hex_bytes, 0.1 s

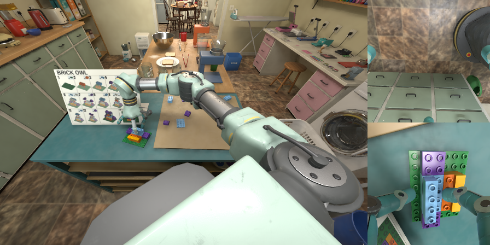R -247 523 396, -3 97 -23, -71 -18 -68, 95, tips 0 -28 147, 24 14 147, -95 55 130. L -538 337 -20, 0 100 0, 85 0 53, 142, tips 0 82 147, 71 -41 147, -71 -41 147. Base. Head -32 50. Camera 1432, 0 77 64, 100 0 0

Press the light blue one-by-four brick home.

80E80E7BE8048057F3547800800800800800800800800800800800800800800800000800800800800800800800800800800800800800800
